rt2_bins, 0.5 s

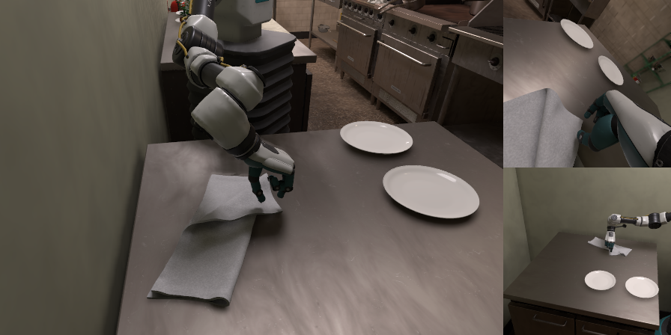R 464 -552 46, 4 -2 -100, 58 81 0, 15, tips 15 26 124, 15 68 125, 6 44 74, -10 40 66, -21 39 60. Camera 766 -1051 487, -48 69 -54, 82 58 0

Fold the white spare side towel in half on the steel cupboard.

0 128 127 128 128 128 128 216 128 128 128 128 128 128 128 128 128 128 128 128 128 128 128
